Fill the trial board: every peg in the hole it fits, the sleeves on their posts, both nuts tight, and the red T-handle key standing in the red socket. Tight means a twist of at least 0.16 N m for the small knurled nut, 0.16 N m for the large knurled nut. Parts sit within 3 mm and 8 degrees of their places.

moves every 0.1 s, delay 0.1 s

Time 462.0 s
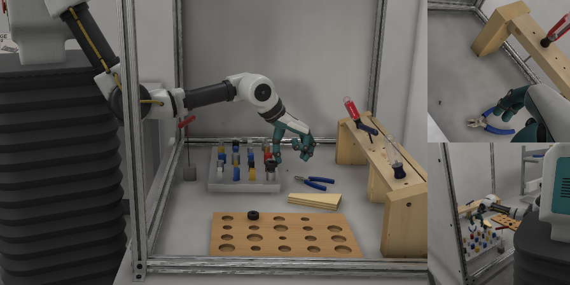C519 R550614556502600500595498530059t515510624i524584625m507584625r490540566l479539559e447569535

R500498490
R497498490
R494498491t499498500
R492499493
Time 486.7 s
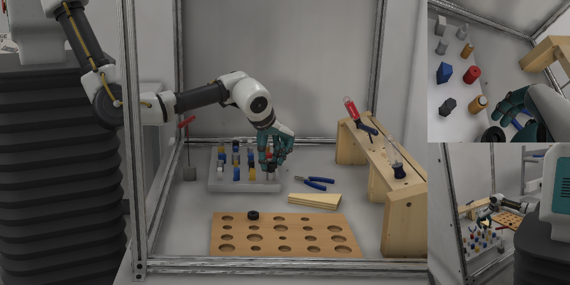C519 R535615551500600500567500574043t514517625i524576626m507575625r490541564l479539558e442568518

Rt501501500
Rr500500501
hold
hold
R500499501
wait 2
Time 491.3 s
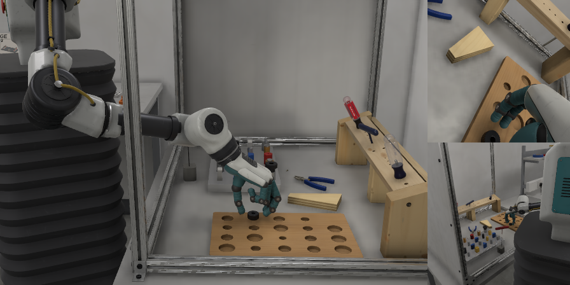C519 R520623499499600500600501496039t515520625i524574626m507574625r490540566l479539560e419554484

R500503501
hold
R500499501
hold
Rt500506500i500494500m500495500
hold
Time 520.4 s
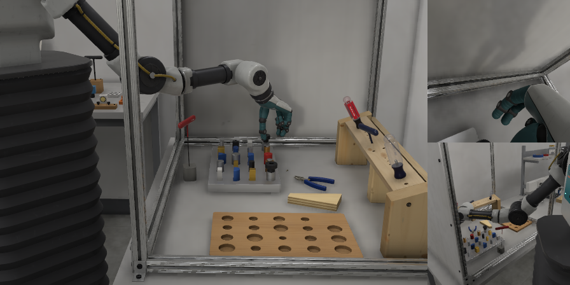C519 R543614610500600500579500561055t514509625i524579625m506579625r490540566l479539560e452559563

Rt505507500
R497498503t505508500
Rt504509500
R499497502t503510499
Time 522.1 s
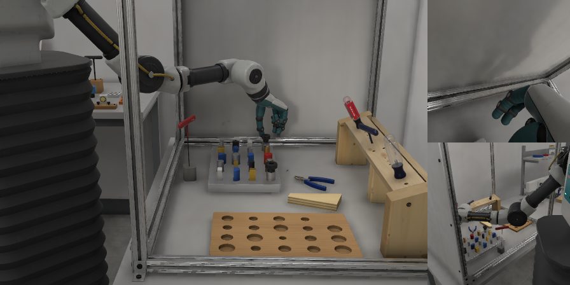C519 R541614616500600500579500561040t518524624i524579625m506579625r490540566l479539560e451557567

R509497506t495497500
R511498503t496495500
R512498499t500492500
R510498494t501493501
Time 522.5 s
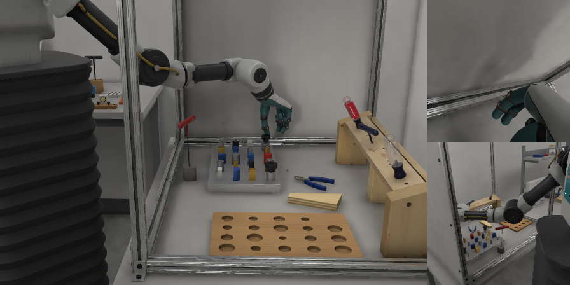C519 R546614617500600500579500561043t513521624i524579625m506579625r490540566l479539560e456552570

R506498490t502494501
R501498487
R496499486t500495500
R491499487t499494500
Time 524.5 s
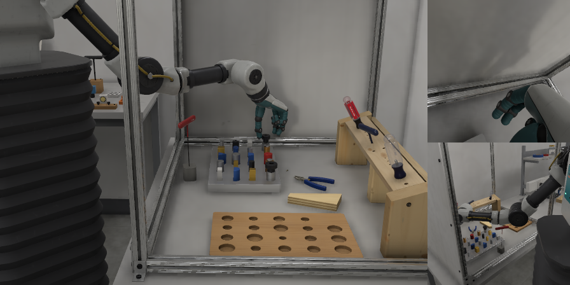C519 R541614615500600500579500561052t518512625i524579625m506579625r490540566l479539560e450558566

R504498505t498508499
R506498506t497504499
R509498506t496501500
R511498503t496498500
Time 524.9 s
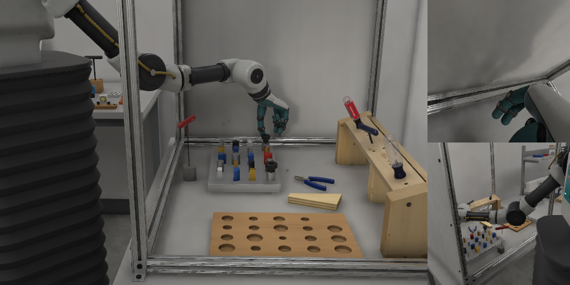C519 R543613617500600500579500561043t517521624i524579625m506579625r490540566l479539560e453555569

R511498498t499494500
R509498493t500494500
R506498490
R502498487t499495501
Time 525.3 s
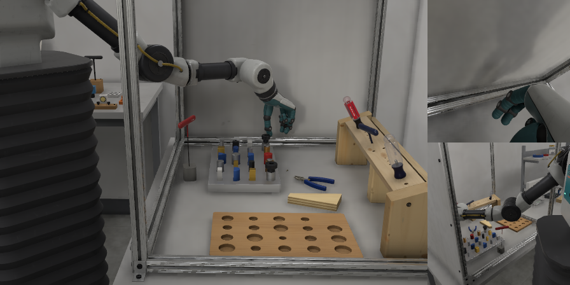C519 R548614616500600500579500561046t516518624i524579625m506579625r490540566l479539560e457551569

R497498486t499494501
R491499487t499493501
R487500490t499491500
R487500495t500489500
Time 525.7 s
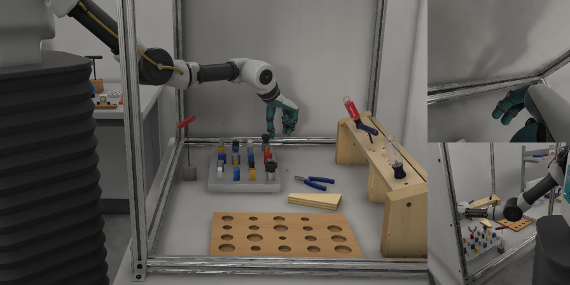C519 R548613611501600500579499561044t513520624i524579625m506579625r490540566l479539560e455556564

R489500500t503489500
R491499503t504494500
R492499503t504498501
R493498503t504502501
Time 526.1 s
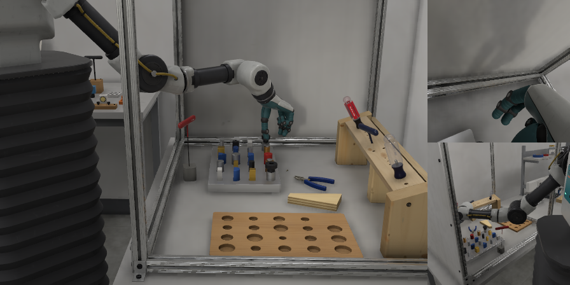C519 R544614610500600500579500561057t513508624i524579625m506579625r490540566l479539560e452558563

R494498504t504504501
R495498504t504506500
R495498504t504507500
R496497505t503509500
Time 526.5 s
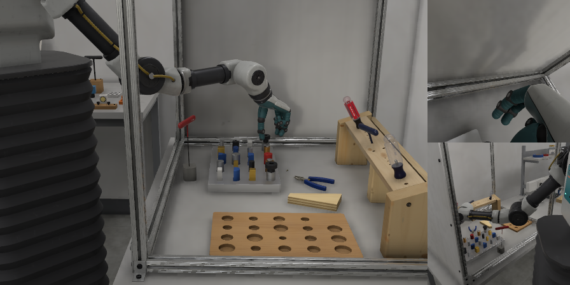C519 R542614611500600500579500561057t515508625i524579625m506579625r490540566l479539560e451559563

R497497505t502509500
R498498506t502510500
R499498506t502510499
R499497506t501511499
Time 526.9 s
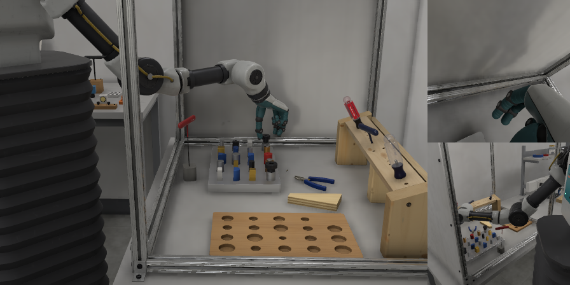C519 R541614613500600500579500561055t517510625i524579625m506579625r490540566l479539560e450559565

R500496506t500511499
R502496506t498510499
R504497505
R506498506t496503500
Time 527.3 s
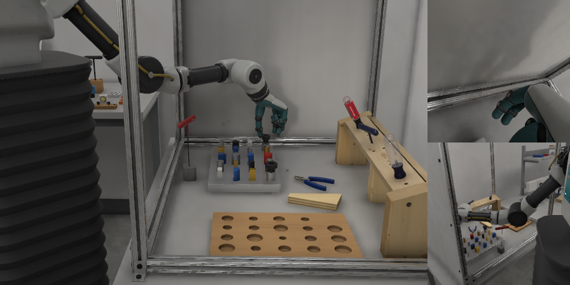C519 R541613616500600500579500561045t518520624i524579625m506579625r490540566l479539560e451557567

R509498506t496500500
R511498503t496498500
R511498498t499495500
R509498493t500494500
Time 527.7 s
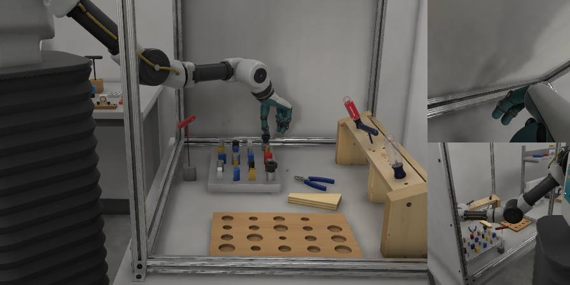C519 R546614618500600500579500561044t514520624i524579625m506579625r490540566l479539560e456552570

R506498490t501495501
R501499487t500495501
R496499486t499494501
R490500488t499493500
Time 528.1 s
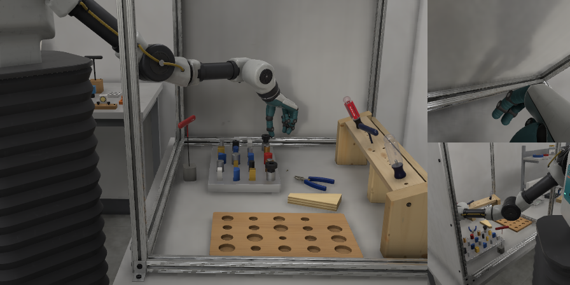C519 R549613614500600500579499561044t516520624i524579625m506579625r490540566l479539560e457553567

R487500491t499490500
R487500495t501488500
R489500499t503488501
R491499502t505492501
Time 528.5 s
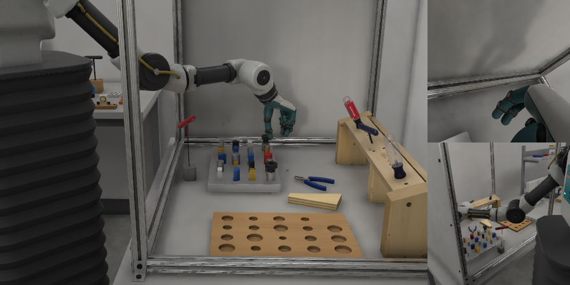C519 R545614610500600500579500561052t512513624i524579625m506579625r490540566l479539560e453557563

R492499503t505497500
R493498503t505501500
R495498503t504504500
R496498503t502505500
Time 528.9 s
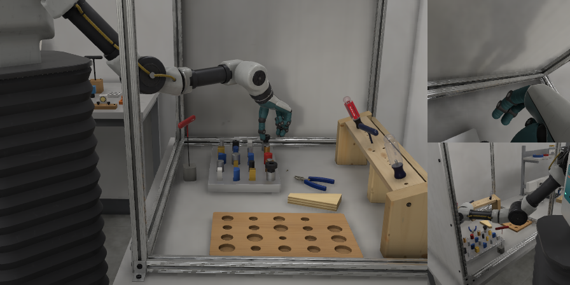C519 R543614611500600500579500561058t516507624i524579625m506579625r490540566l479539560e451559563

R496498504t502507500
Rt501508500
Rt501509500
Rt501510500
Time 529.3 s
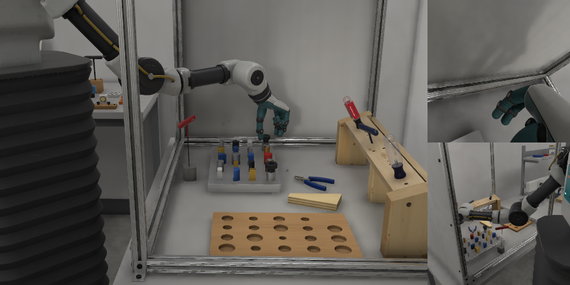C519 R542614612500600500579500561056t516508624i524579625m506579625r490540566l479539560e451559564

Rt501511500
R499497501t501512500
R499497502t501512500
R499497504t501513499
R499498506t501513499
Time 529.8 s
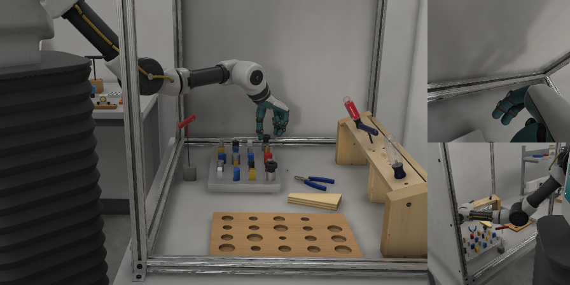C519 R541614612500600500579500561054t515510625i524579625m506579625r490540566l479539560e451559564

R499498507t501514499
R500497507t501514499
R502497507t501515499
R503497507t499514499
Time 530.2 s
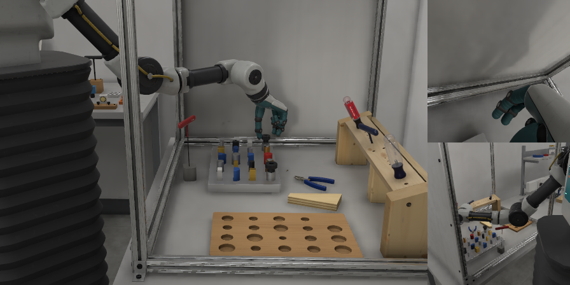C519 R540614614500600500579500561050t518514625i524579625m506579625r490540566l479539560e450558565

R505497506
R507498506t496506499
R510498505t496501499
R511498502t496497500
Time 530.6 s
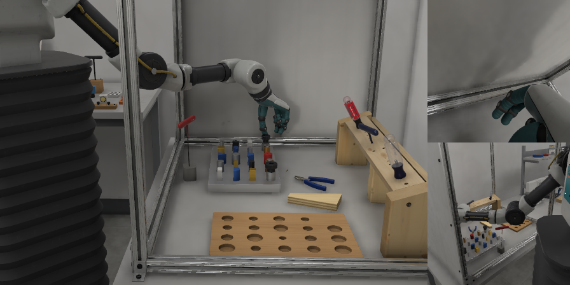C519 R544614617500600500579500561039t515525624i524579625m506579625r490540566l479539560e454555569

R511497498t499491501
R509497494t500490501
R506497490
R501497487t501495500
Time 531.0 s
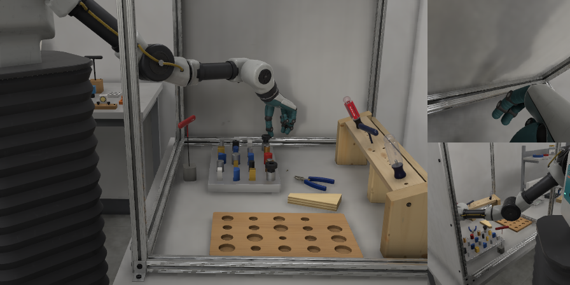C519 R549613615500600500579500561046t515518624i524579625m506579625r490540566l479539560e457551569

R496499486t500495500
R491499488t500494500
R488500492t500492500
R488500496t501491501
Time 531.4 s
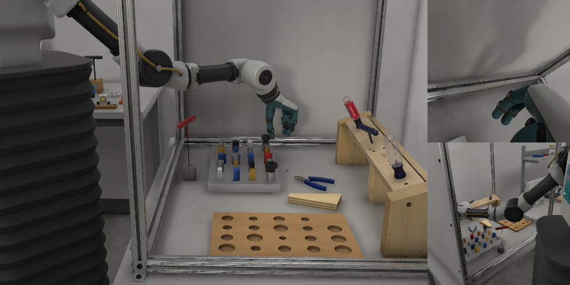C519 R547613610501600500579500561046t513519624i524579625m506579625r490540566l479539560e455556564

R490500500t503491501
R491499502t504492501
R492498503t504496500
R493499503t505500500
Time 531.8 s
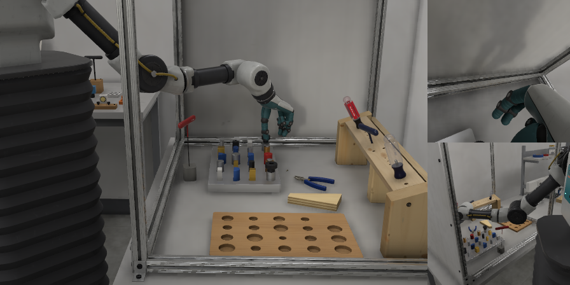C519 R544614610500600500579500561056t513508624i524579625m506579625r490540566l479539560e452558563

R494498503t504502500
R495498504t503505500
R495498505t503506500
R496498505t503507500
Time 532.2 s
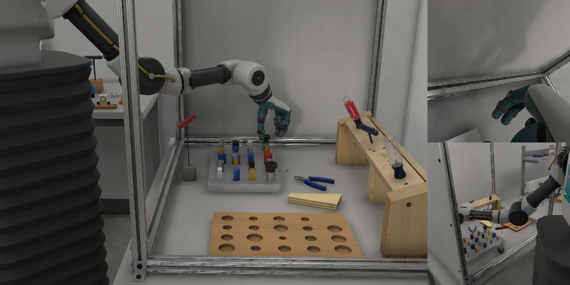C519 R542614611500600500579500561057t516508624i524579625m506579625r490540566l479539560e451559563

R497497505t502508500
R497497505t502509500
R498497506t502510500
R499497506t501511500
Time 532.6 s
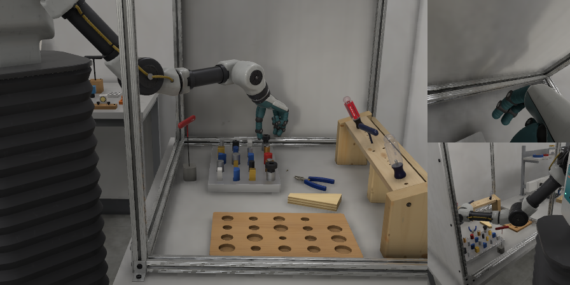C519 R541614613500600500579500561055t516509625i524579625m506579625r490540566l479539560e450559564

R500497507t501511499
R502497506t500511499
R504497506t499510499
R507498506t497506499
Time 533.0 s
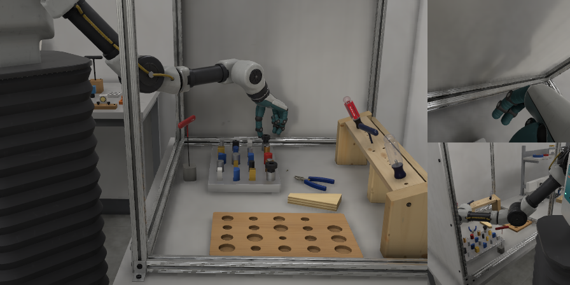C519 R542614616500600500579500561045t519519624i524579625m506579625r490540566l479539560e451557567

R510498506t496502500
R512498503t496499500
R511498498t497496501
R509497493t499494500
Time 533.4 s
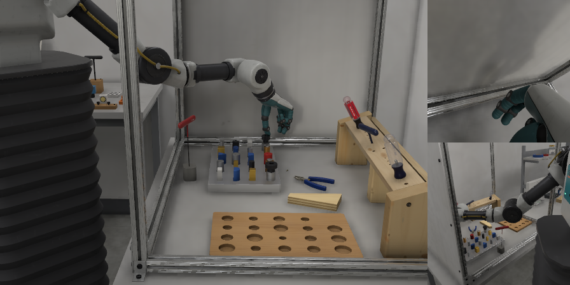C519 R547614617500600500579500561044t515520624i524579625m506579625r490540566l479539560e456552570

R505497489t500495500
R501498487t500495500
R496499487t500494500
R491499489t500493501
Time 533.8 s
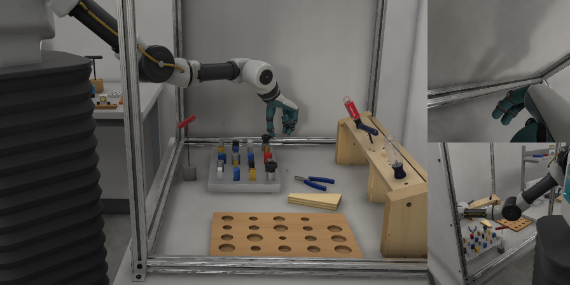C519 R549613613500600500579500561044t515520624i524579625m506579625r490540566l479539560e457553567

R488499491t500491501
R488500496t501489501
R489500500t503490501
R491499502t504494500
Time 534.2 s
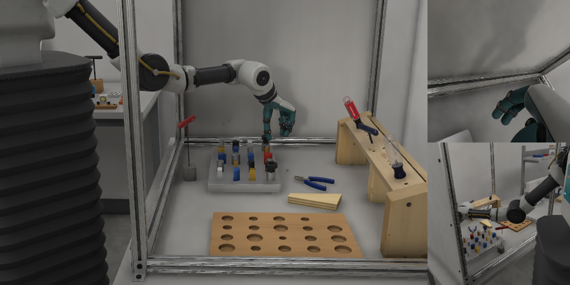C519 R545614610500600500579500561054t512510624i524579625m506579625r490540566l479539560e453557563

R493499502t505498500
R494498503t504501500
R495498504t504504500
R495498504t503506500
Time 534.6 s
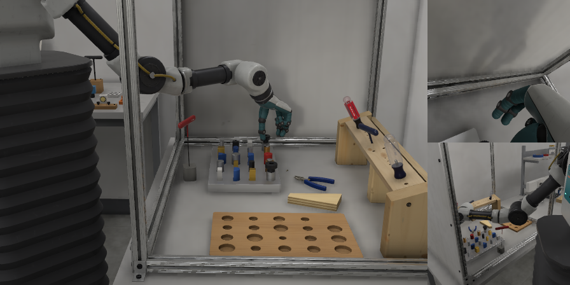C519 R543614611500600500579500561057t515507624i524579625m506579625r490540566l479539560e452558563

R495498504t503507500
R496497505t503508500
R497497505t502509500
R498498506t501510500
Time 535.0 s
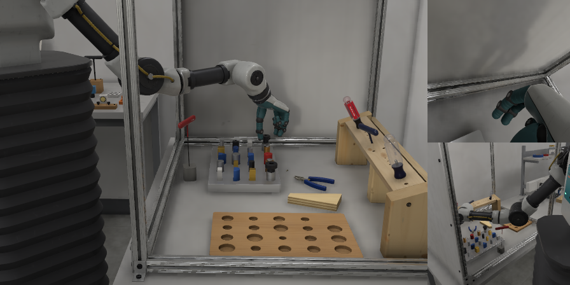C519 R541614612500600500579500561056t516508624i524579625m506579625r490540566l479539560e451559564

R499498506t501511500
R500497507t501511500
R500497507t500512499
R501497506t499512499
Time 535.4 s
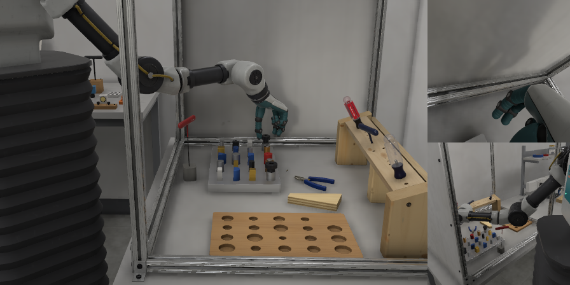C519 R541614615500600500579500561052t518512625i524579625m506579625r490540566l479539560e451558566

R504497505
R507498506t497505499
R509498506t496502500
R511497503t496499500
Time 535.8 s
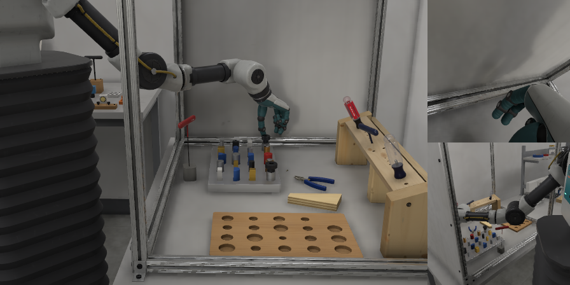C519 R544614618500600500579500561043t516522624i524579625m506579625r490540566l479539560e453555569

R511497498t498496501
R510497493t500494500
R506498489t500494500
R502498487
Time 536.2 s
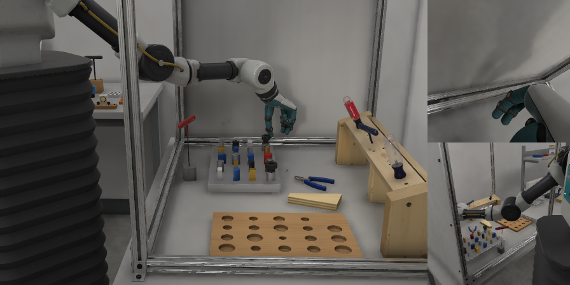C519 R549614615500600500579500561046t515518624i524579625m506579625r490540566l479539560e457551569

R496499487t500495500
R490499488t500494501
R487500491t500492501
R487500496t502490501
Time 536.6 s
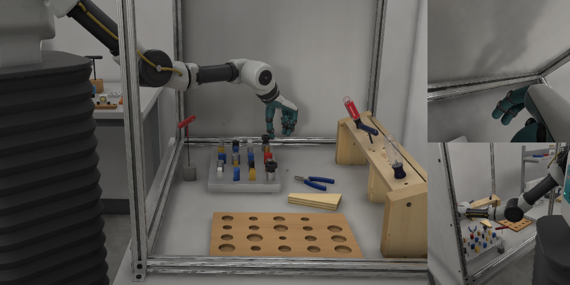C519 R547614610500600500579500561047t512518624i524579625m506579625r490540566l479539560e455556564

R490499500
R492498503t504495500
R493499503t505498500
R494499503t505501500
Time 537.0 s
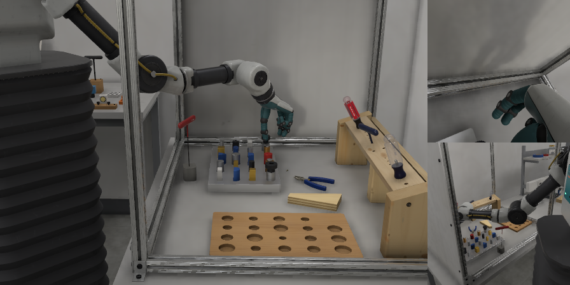C519 R544614610500600500579500561056t513508624i524579625m506579625r490540566l479539560e452558563

R494498503t505503500
R494497504t503505500
R495497504t503507500
Rt502508500
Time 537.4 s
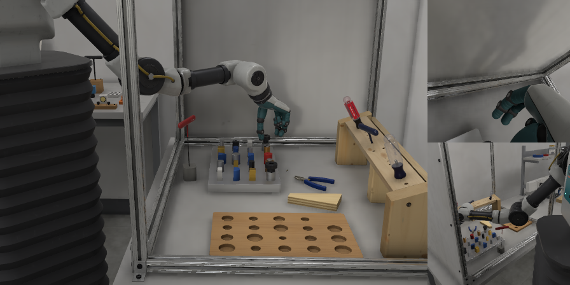C519 R542614611500600500579500561056t516508624i524579625m506579625r490540566l479539560e451559563

R499498501t501509500
Rt501509500
Rt501510500
Rt501511500
R499498503t501511500
R499499505t501512500
R499499506t501513499
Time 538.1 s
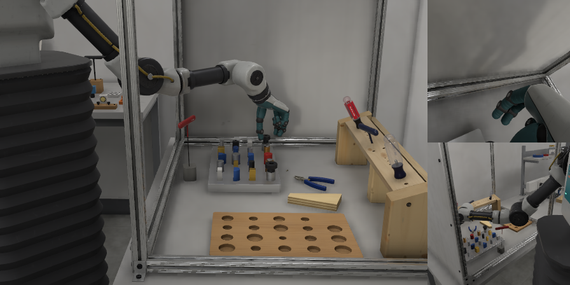C519 R541614612500600500579500561054t515510625i524579625m506579625r490540566l479539560e451559564

R499498507
R500498507t501514499
R502498507t501514499
R503498506t499513499
